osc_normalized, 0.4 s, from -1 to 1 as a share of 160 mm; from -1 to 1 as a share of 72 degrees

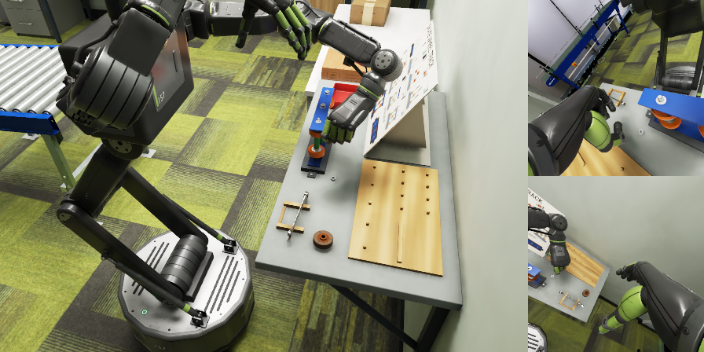R 406 -137 1281, 0 0 -100, 100 0 0, 96, tips 15 -12 123, 21 106 124, 4 106 125, -13 107 122, -28 104 102. L 521 64 939, -9 -2 -100, 61 79 -7, 11, tips 17 -29 107, 17 -66 108, 7 -43 74, -10 -40 66, -21 -39 60. Base. Camera 595 -816 1599, -22 71 -67, 96 27 -3

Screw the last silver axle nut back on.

[-0.002, 0.005, 0.001, 0.000, 0.000, 0.000, -1.00, 0.000, 0.000, 0.000, 0.000, 0.000, 0.000, 0.000, 0.000, 0.000, 0.000, 0.000, 0.000, 0.000, 0.000, 0.000, 0.003, 0.011, -0.433, 0.002, 0.001, 0.008, 0.78, 0.000, 0.000, 0.000, 0.000, 0.000, 0.000, 0.000, 0.000, 0.000, 0.000, 0.000, 0.000, 0.000, 0.000, 0.000, 0.000, 0.000, 0.000]
